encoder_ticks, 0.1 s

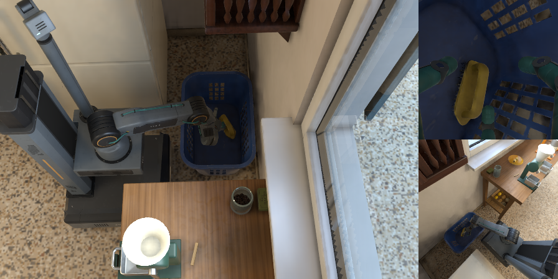R joints -17 97 79 101 56 -130, 518 321 184, 15 75 -64, 91 15 38, 81, tips 0 -49 146, 41 24 147, -42 24 147. Torso joints 177. Camera 480 -730 2212, 0 41 -91, 100 -3 -1
1849,3152,2951,3193,2690,563,81,0,-49,146,41,24,147,-42,24,147,177

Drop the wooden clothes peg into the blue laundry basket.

1860,3135,2973,3182,2695,550,71,0,-38,146,37,22,147,-33,19,147,177
